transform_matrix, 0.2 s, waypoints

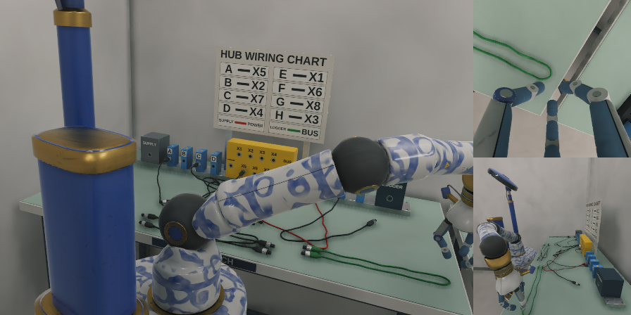R 478 -457 84, 18 3 -98, 22 -98 1, 28, tips 0 -22 147, 19 11 147, -19 11 147. Base. Camera -480 -447 545, 80 51 -31, 55 -83 6
matrix: 0.958 0.220 0.182 0.478 0.219 -0.975 0.028 -0.457 0.183 0.013 -0.983 0.084; gripper: 0.028; thumb: 0.000 -0.022 0.147; index: 0.019 0.011 0.147; middle: -0.019 0.011 0.147
base: 0.000 0.000 0.000

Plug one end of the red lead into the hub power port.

matrix: 0.958 0.220 0.181 0.478 0.219 -0.975 0.028 -0.454 0.183 0.013 -0.983 0.090; index: 0.020 0.012 0.147
